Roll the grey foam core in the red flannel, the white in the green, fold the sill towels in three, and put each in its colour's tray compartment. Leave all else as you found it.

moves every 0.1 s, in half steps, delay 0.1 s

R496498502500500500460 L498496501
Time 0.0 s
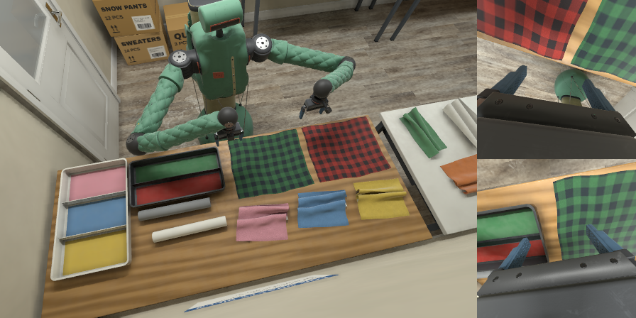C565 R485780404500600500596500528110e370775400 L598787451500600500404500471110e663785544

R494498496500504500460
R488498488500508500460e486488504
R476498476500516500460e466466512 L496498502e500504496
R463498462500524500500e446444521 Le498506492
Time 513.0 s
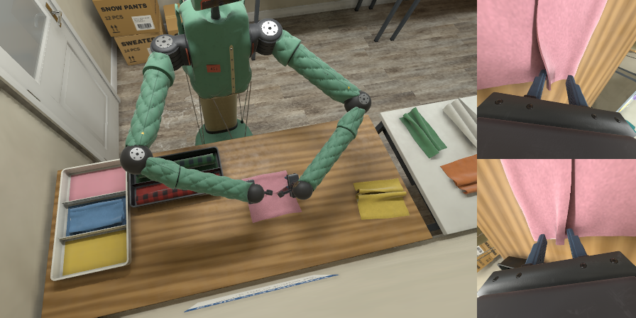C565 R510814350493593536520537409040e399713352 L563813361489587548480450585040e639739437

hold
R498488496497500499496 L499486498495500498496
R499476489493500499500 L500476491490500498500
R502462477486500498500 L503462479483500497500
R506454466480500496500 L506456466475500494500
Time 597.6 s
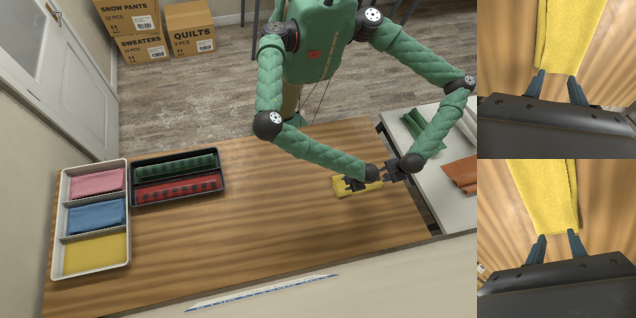C565 R634802356497599511522511403042e522696379 L685802367498599510477490597045e764732459

R488514545470500492500 L485514544468500493494
R492524544474500492500 L485522543473500495500
R495526536480500494500 L488526536480500496500
R495524527486500498500 L491524528486500498504
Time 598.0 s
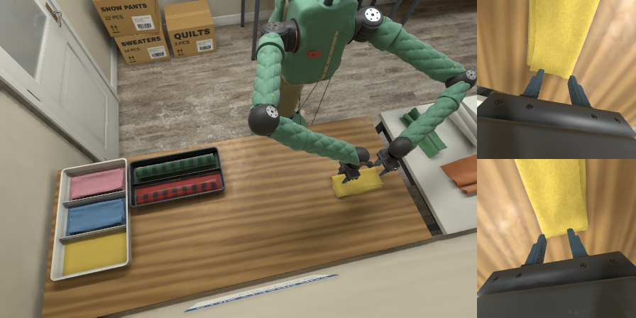C565 R632805365503599489522489403042e518691381 L682804375503599488477512597048e771734468

R495514518490500498500e514506496 L494516520490500498500
R495506509
hold
hold
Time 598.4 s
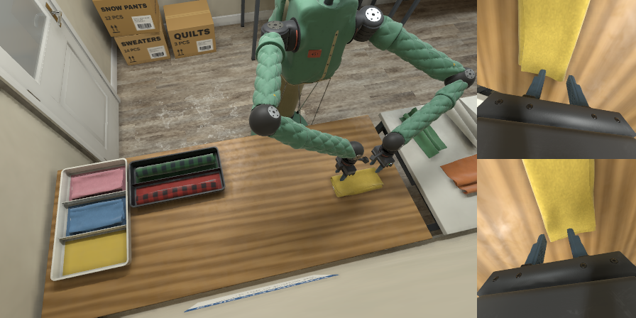C565 R632809368505598481522481404042e519690380 L681808380504598480477520595042e772735472

hold
hold
hold
R497502504 L496502502
R495508504 L496510502
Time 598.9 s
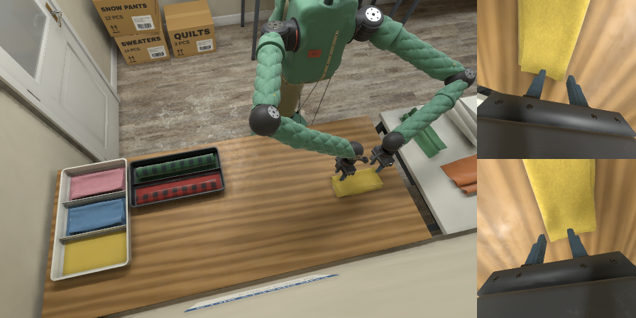C565 R631809368505598481522481404042e519691380 L681808380504598481477520595042e772735472

R493520503 L495520503
R491526504 L495526503
R491532504 L493530503
R494528505500500500500 L493528503502500499500
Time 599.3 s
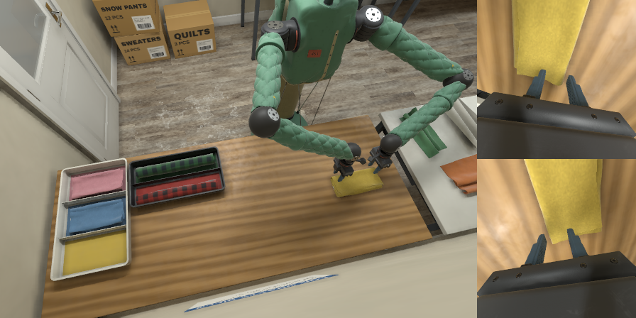C565 R630815369504598482522481404042e519694380 L680814380504598481477520595042e771738472

R495522504 L495520503
R495514504 L496512502
hold
L496500502
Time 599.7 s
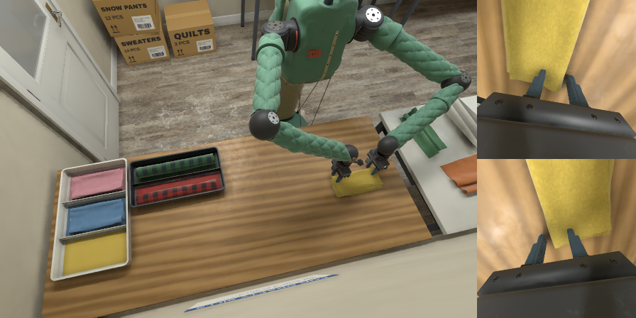C565 R630818369504598482522481404042e520697379 L680818380504598482477519595042e771740471

hold
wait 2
R498500501
L499498503
R498502501 L498500501
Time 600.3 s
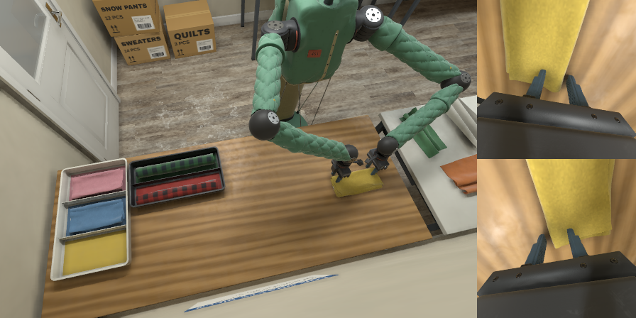C565 R630819369504598482522481404042e520697379 L680818380504598482477519595042e771740471

R498502501 L498502501
R498502501 L498502501
R498502501 L498502501
L498502501
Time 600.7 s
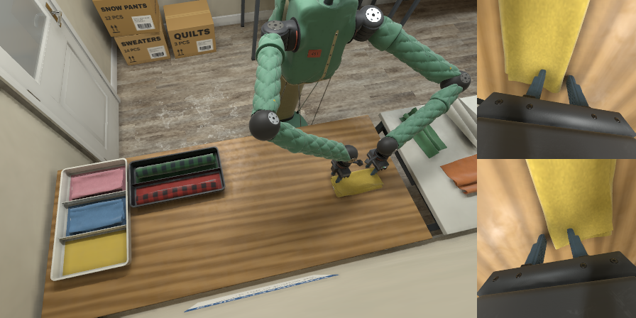C565 R630819369504598482522481404042e520698379 L680819380504598482477519595042e771740471

hold
hold
R498502501500500500488 L498502501498500501489
R499502498497500499500 L499502498496500500500
R499502498495500498500 L498502496493500499500
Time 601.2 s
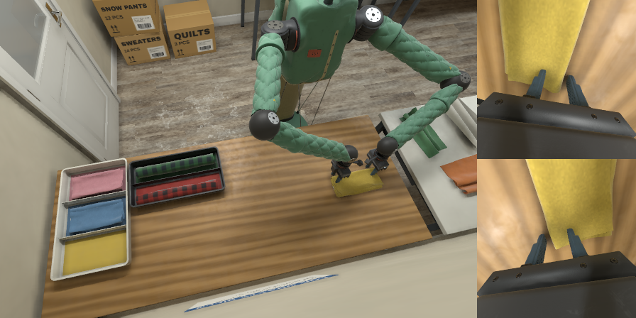C565 R630819369504598482522482404042e520698379 L680819380504598481477519595042e771741471

R499502494489500496500 L499502494490502498500
R499500494488500497500 L499500494488502497497
R499500494490500498500
R499502494493500499500 L500500496493500499500
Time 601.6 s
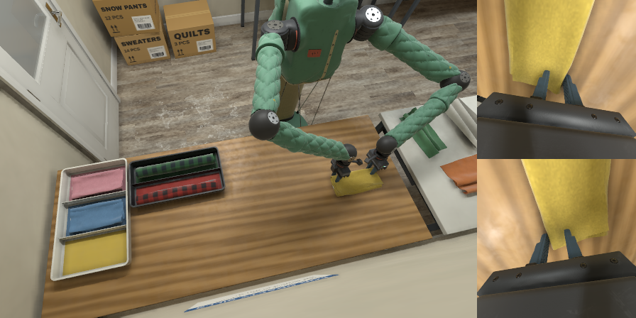C565 R630819369506597476522475406030e520698379 L680818379505597475478526594029e771741472

hold
hold
R498502496497500499490 L498502496497500499490
R500502496495500498500 L500500496495500498500
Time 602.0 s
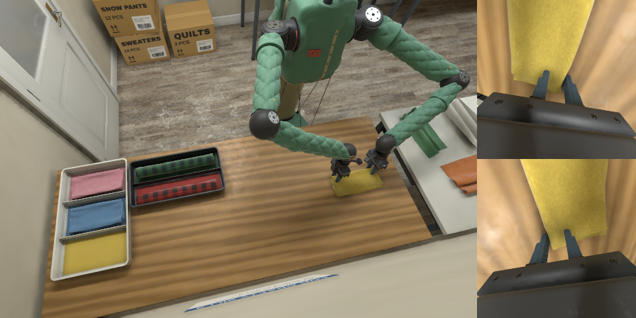C565 R630819368506597475522474406031e520698379 L680818379505596474478527594020e771741473

R499500494 L498498496495500498500
R498498496492500497497 L499498494492500497500
R499498494489502496500 L499498494490500498500
R500498496489502496500 L500498496488500499500
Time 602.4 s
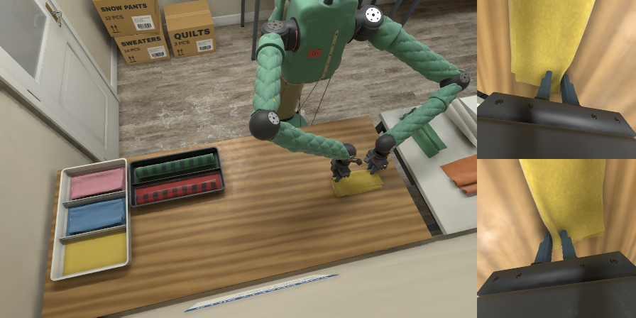C565 R630819367507596472522471407018e520698379 L680819378507595471479530593019e771742473

R500498496492500497500 L500498496490500498504
R497498504503500501500 L499498503504500500500
L497498504507500501500
R497498504503500501505
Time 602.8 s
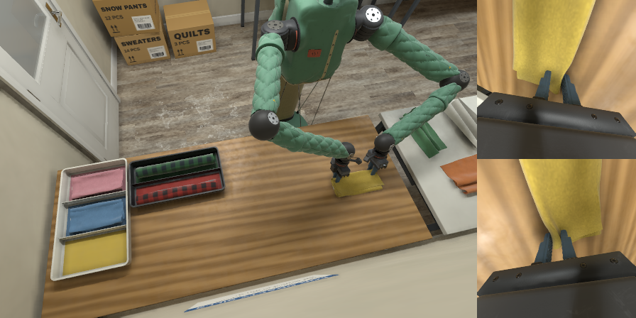C565 R630819367507595469521469407018e520698379 L681818377507595469479532592023e772742473

L497498504499500498497
hold
R497498504500500500497 L497498504500500500500
R497498504500500500490 L496498502500500500490
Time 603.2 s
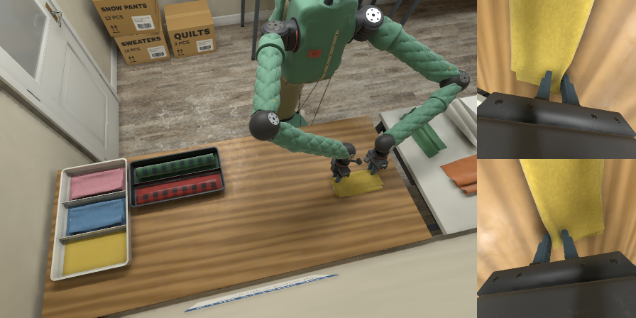C565 R630819367507595469521469407022e520698379 L681818377507595469479532592020e772742473

R499500503499500498490 L498498501500500500490
R498500501499500498493 L497498499497500499494
R499500498497500499493 L498498496497500499494
R501498497496498500493 L498502496497500499500
